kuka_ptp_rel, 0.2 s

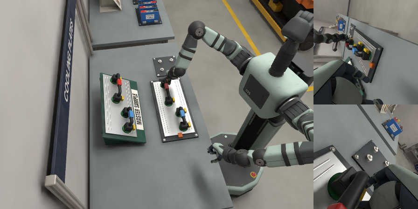R joints 131 27 8 112 61 -8 74, 386 -433 56, -1 1 -100, -27 -96 -1, 13, tips 13 22 104, 13 56 105, 5 37 53, -8 36 47. L joints 145 43 17 119 0 -23 -126, 460 157 153, 44 -12 -89, 25 97 0, 24, tips 13 -14 104, 13 -64 105, 6 -37 62, -9 -34 55. Torso joints 755. Base. Camera 899 488 1199, -25 -55 -80, -91 42 0

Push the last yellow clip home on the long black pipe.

R: GRIP(0.0)
R: SET_thumb({thumb_x -0.1, thumb_y -2.9, thumb_z 0.9})
R: SET_index({index_x -1.0, index_y 2.7, index_z 1.1})
